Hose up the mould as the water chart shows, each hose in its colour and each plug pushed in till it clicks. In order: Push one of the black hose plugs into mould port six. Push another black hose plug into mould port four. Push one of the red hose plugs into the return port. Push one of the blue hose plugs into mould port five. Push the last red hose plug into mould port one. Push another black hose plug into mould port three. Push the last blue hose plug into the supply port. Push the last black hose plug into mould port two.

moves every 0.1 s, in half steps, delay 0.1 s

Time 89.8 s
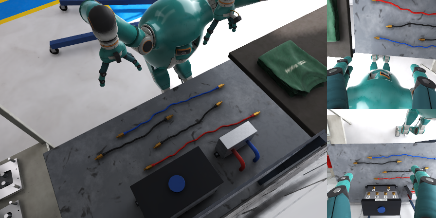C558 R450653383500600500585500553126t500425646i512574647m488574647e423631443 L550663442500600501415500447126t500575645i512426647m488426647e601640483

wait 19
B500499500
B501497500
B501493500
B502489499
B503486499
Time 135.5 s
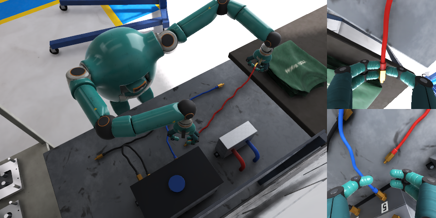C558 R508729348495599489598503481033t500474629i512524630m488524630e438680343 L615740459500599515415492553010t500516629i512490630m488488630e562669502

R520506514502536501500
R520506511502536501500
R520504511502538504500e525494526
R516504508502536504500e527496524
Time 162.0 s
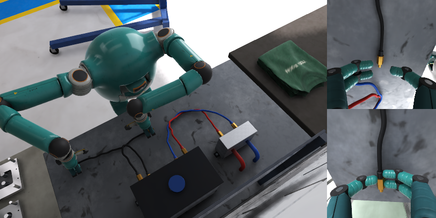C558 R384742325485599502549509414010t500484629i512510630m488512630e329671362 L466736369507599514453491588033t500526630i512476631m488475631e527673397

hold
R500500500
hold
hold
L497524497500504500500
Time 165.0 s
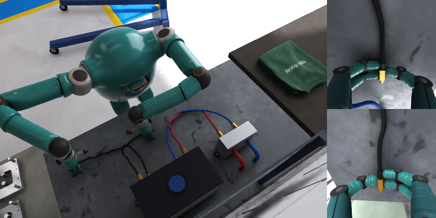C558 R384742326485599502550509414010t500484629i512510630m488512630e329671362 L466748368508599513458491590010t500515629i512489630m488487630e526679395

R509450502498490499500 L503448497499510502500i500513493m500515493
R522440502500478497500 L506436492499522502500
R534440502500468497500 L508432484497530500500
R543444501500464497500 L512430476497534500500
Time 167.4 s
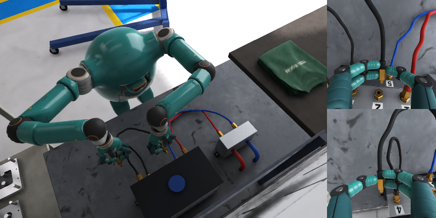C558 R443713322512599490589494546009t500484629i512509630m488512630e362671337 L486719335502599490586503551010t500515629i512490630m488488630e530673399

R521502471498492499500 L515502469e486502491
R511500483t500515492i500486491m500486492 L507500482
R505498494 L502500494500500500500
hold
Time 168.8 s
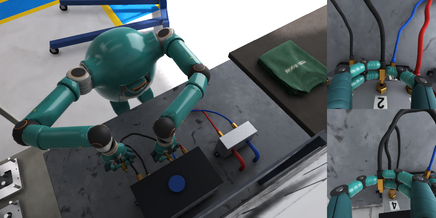C558 R447713317513599491586494551009t500484630i512509630m488512630e367672334 L489720328499600495587503549010t500515629i512490630m488488630e525675396

L505500491
L505500491
L506500489
L506500489
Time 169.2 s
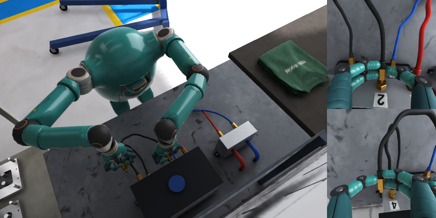C558 R447713317513599491586494551009t500484630i512509630m488512630e367672334 L490720326499600495587503549010t500515629i512490630m488488630e523675395

L507500488
L509500486
L509500486
L510500485
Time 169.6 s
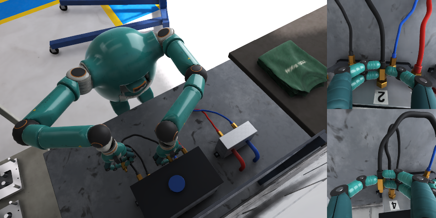C558 R447713317513599491586494551009t500484630i512509630m488512630e367672335 L491720324499600495587503549010t500515629i512490630m488488630e522675394

L511502483
L511502483
hold
L505502494
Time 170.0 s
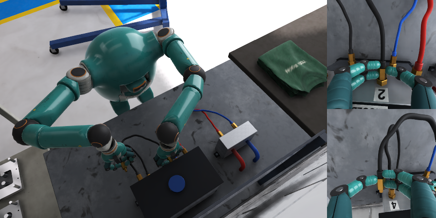C558 R447713317513599491586494551009t500484630i512509630m488512630e367672335 L492720323499600495587503549010t500515630i512490630m488488630e520675394

L501502498
L499502502
L498502506
L495502509i500511493m500515490
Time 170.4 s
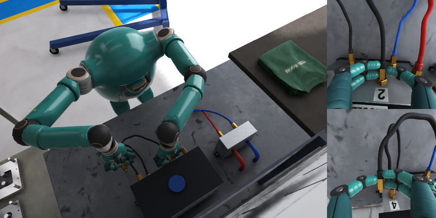C558 R447713317513599491586494551009t500484630i512509630m488512630e367672334 L492720323499600494587503549010t500515629i512490630m488488630e521675394

hold
hold
L499500504t500486492i500510494m500514491
L500500503t500493496i500505497m500507496
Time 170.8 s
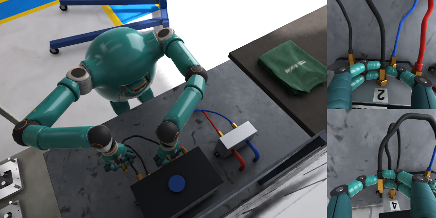C558 R447713316513599491586494551009t500484630i512509630m488512630e367672334 L492720323499600494587504549010t500515629i512490630m488487630e522675394

Lt500501500i500499500m500500501
L500498503t500502500i500498500m500499500
L494482511t500503500i500497500m500497500
L491462521t500504500i500496500m500496500
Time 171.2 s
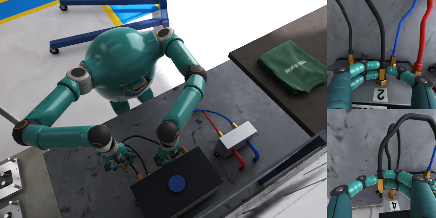C558 R447713317513599491586494551009t500484630i512509630m488512630e367672335 L492720323499600494587503549012t500516630i512488630m488487631e522675394

R507500504 L498448537t500509500i500489500m500490500
R518498510 L512450551i500489500e544472528
R539494522503500503500 L535468565e568480543
R559490532503498505500 L553484574t500502500m500497500e582492551
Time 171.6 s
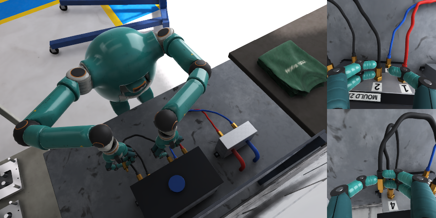C558 R449713318513599491586493551009t500484630i512509630m488512630e369671334 L492710331499600494587503549028t500524630i512480630m488479631e528670398

R576498536505498507500 L566494577e584500558
R582510533505500507500 L567494576e579500565
R569530523503500505500 L563494572e567500563
R554542510502500504500 L555492563
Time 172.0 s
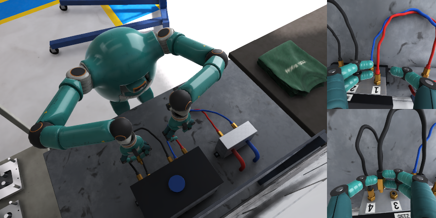C558 R464713325508600495586496551009t500484630i512509630m488512630e386671331 L505708348499600494587504549033t500526630i512476630m488476631e546669411

R540534492503500503500t500516491i500487492m500486491 L537496546
R527516476 L521498528
R515504479 L508498512
R507500488
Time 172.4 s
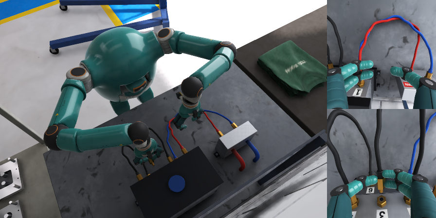C558 R473719324506600496586497551009t500484630i512509630m488512630e396674330 L514706358499600494587504549033t500526630i512476630m488476631e554669421

hold
R500500497
hold
hold
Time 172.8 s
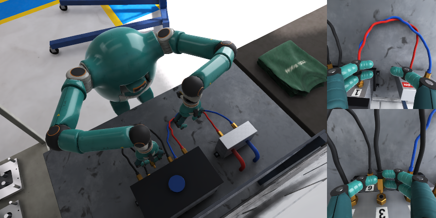C558 R474720322506600496586497551009t500484630i512509630m488512630e397674330 L514706359499600494587503549033t500526630i512476630m488476631e555669421

hold
R501500498
R504500495500502500500
R505500491
R506500489
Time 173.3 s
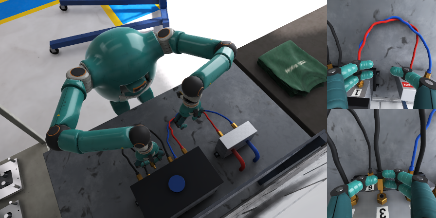C558 R474720321506600496586497551009t500484630i512509630m488512630e397674330 L514706358499600494587503549033t500526630i512476630m488476631e555669421

R506500489
R506500489
R505500491
R505500491
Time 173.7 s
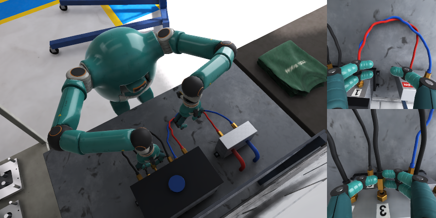C558 R475720319506600496586497551009t500484630i512509630m488512630e398675330 L514706358499600494587503549033t500526630i512476630m488476631e555669421

R506500492
R506500489500502500500
R507500488
R506500487
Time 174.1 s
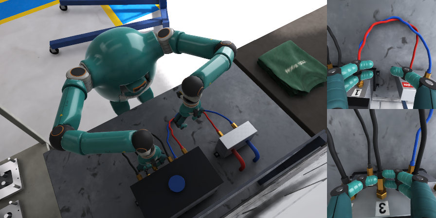C558 R476720318506600496586497550009t500484630i512509630m488512630e400675330 L514706359499600494587503549033t500526630i512476630m488476631e555669421

R506500487
R507500485
R510500482 L501502498
R511502480
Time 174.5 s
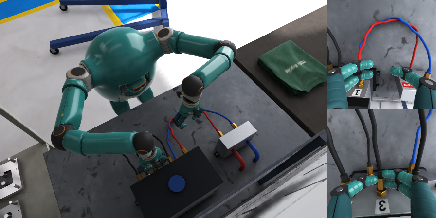C558 R477720316506600497586497550009t500484630i512509630m488512630e401675330 L514706359499600494587503549033t500526630i512476630m488476631e555669421

R508502484
Rt500516489m500487493
R503502490
R502500494
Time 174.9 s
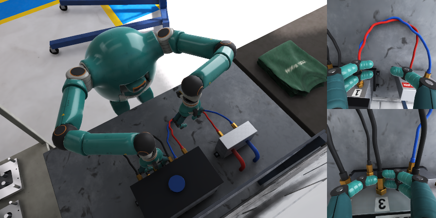C558 R478720315506600497586497550009t500484630i512509630m488512630e402675330 L514706359499600494587503549033t500526630i512476630m488476631e555669421

R500500497
R497500503
R495500506e494494501
Re497494500
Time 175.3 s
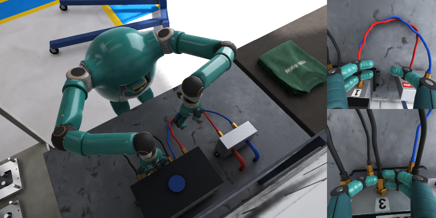C558 R478720315506600496587497550009t500484630i512509630m488512630e401675330 L514706358499600494587503549033t500526630i512476630m488476631e555669421

hold
hold
hold
R500500503t500512493i500491495m500490495
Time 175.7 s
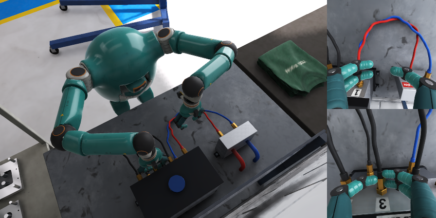C558 R477720315506600496587496550009t500484629i512509630m488512630e401674330 L514706358499600495587503549033t500526630i512476630m488476631e555669421

R503500500t500504498i500497499m500497499
Rt500499500i500501500m500501500
R502498501t500498500i500502500m500502500
R496486507t500497500i500504500m500504500
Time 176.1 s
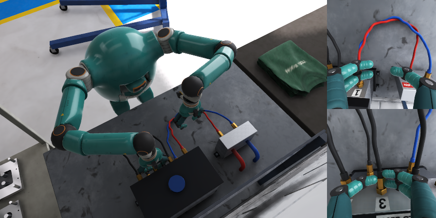C558 R477719315506600496587497550011t500483630i512510631m488512631e401675330 L514706359499600494587503549033t500526630i512476630m488476631e555669421

R489470517t500496500i500505500m500505500
R477456525t500491499i500513500m500510500
R464454528t500493500m500509500
R443466531t500496500
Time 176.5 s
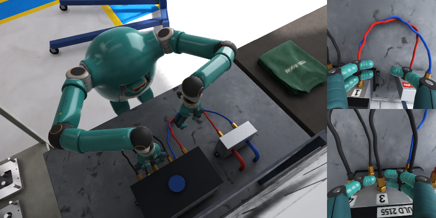C558 R475714319506600496587497550022t500478630i512516631m488518630e399672331 L514706359499600494587503549033t500526630i512476630m488476631e555669421

R428480534i500504500e429484504
R427488533e427488507
R432488530e436490509
R445488523
